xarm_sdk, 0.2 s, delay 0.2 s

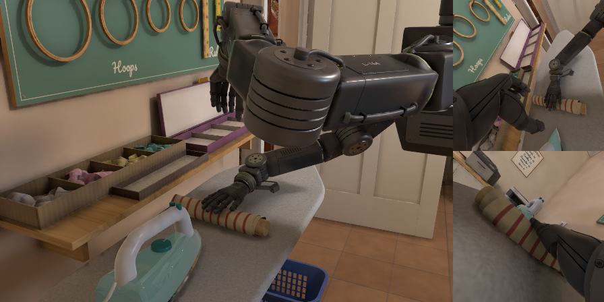R 507 104 872, 5 53 -85, 7 84 53, 24, tips 45 87 64, 22 118 84, 4 129 86, -15 121 82, -34 103 71. L 433 196 1195, 0 0 -100, -70 71 0, 62, tips 12 -2 104, 18 -77 106, 3 -76 105, -11 -76 103, -23 -76 91. Base. Camera 37 911 1366, 48 -82 -30, -87 -50 0
right.set_servo_cartesian([506.7, 104.2, 871.8, 147.8, 0.3, 174.9])
right.set_gripper_position(252)
right.move_thumb(45.2, 87.1, 63.6)
right.move_index(22.0, 118.5, 84.1)
right.move_middle(3.8, 128.8, 85.8)
right.move_ring(-15.3, 121.5, 82.2)
right.move_little(-33.9, 103.4, 71.2)
left.set_servo_cartesian([433.4, 196.3, 1194.7, 179.8, -0.1, -135.4])
left.set_gripper_position(652)
left.move_thumb(12.2, -2.0, 104.4)
left.move_index(17.6, -76.6, 105.6)
left.move_middle(3.3, -76.2, 105.3)
left.move_ring(-10.7, -76.2, 102.6)
left.move_little(-22.9, -76.4, 91.2)
base.move(0.0, 0.0, 0.0)

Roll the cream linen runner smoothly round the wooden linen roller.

right.set_servo_cartesian([506.4, 97.7, 870.5, 147.9, 0.4, 175.0])
right.set_gripper_position(270)
right.move_thumb(46.2, 86.1, 64.6)
right.move_index(22.3, 120.3, 81.3)
right.move_middle(3.7, 128.3, 86.0)
right.move_ring(-15.2, 121.5, 82.3)
right.move_little(-33.8, 103.0, 71.2)
left.set_servo_cartesian([433.4, 196.3, 1194.6, 179.8, 0.0, -135.4])
left.set_gripper_position(653)
left.move_thumb(12.3, -1.8, 104.3)
left.move_index(17.5, -76.1, 105.6)
left.move_middle(3.3, -75.7, 105.3)
left.move_ring(-10.7, -75.9, 102.6)
left.move_little(-23.2, -77.3, 91.2)
